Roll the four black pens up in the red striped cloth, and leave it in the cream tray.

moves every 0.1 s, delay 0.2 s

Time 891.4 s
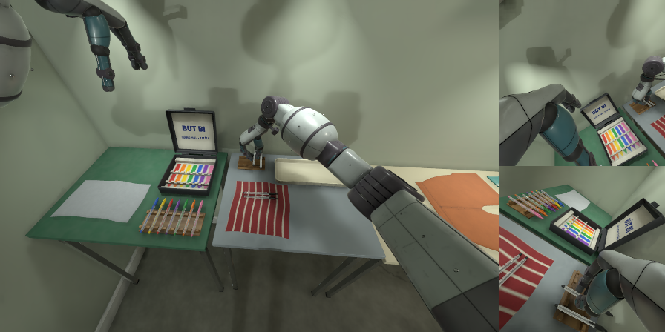C545 R503643408518598499403517515004t521545653i530569654m506570654e583594316 L422540372500600500493500400119t521514652i530370654m506370654e358569299

R500501483501516502500
R500500484501516502500
R501500484501516502500
R501500484501516502500
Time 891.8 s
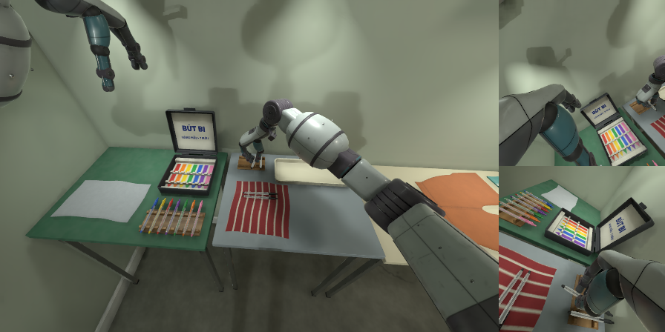C545 R503641401515599498408515536004t521545653i530569654m506570654e591600310 L422540372500600500493500400119t521514652i530370654m506370654e358569299

R501502484501516501500
R500501485501516501500
R500501486501516501500e512509487
R500501486502516502500
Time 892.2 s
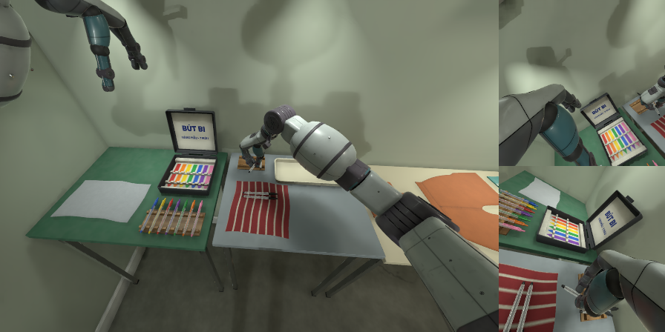C545 R503641394513599496418512556004t521545653i530569654m506570654e597605304 L422540372500600500493500400119t521514652i530370654m506370654e358569299

R500502486502516502500
R501501486501516501500
R501500486501516501500
R500500486502516501500
